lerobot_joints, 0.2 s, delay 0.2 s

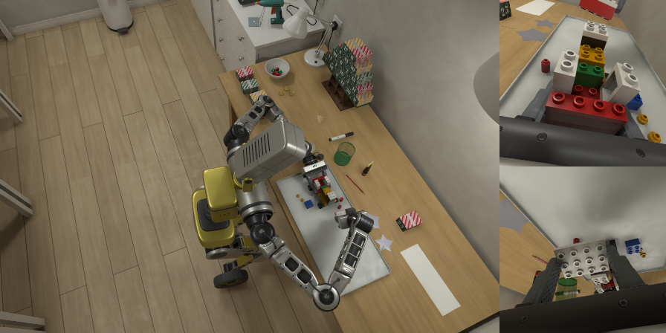R joints 99 64 -88 112 -70 74 -42, 422 -190 124, 11 44 -89, -99 4 -11, 63. L joints 63 50 -86 114 122 -19 122, 402 -10 41, 14 -94 -31, -99 -15 0, 64. Torso joints 230. Base. Camera -115 -569 1454, 14 46 -88, 97 -24 2
{"right_j1.pos": 98.8, "right_j2.pos": 64.5, "right_j3.pos": -87.8, "right_j4.pos": 112.3, "right_j5.pos": -69.9, "right_j6.pos": 73.8, "right_j7.pos": -42.0, "right_grip.pos": 57, "left_j1.pos": 63.1, "left_j2.pos": 49.7, "left_j3.pos": -85.6, "left_j4.pos": 114.2, "left_j5.pos": 122.0, "left_j6.pos": -18.8, "left_j7.pos": 121.8, "left_grip.pos": 58, "t1.pos": 230.3, "forward.pos": 0.0, "left.pos": 0.0, "turn_left.pos": 0.0}

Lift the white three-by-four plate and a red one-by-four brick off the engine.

{"right_j1.pos": 88.1, "right_j2.pos": 72.6, "right_j3.pos": -88.4, "right_j4.pos": 100.4, "right_j5.pos": -61.5, "right_j6.pos": 71.5, "right_j7.pos": -62.0, "right_grip.pos": 48, "left_j1.pos": 62.9, "left_j2.pos": 49.7, "left_j3.pos": -85.4, "left_j4.pos": 114.2, "left_j5.pos": 122.0, "left_j6.pos": -18.8, "left_j7.pos": 121.6, "left_grip.pos": 49, "t1.pos": 230.4, "forward.pos": 0.0, "left.pos": 0.0, "turn_left.pos": 0.0}
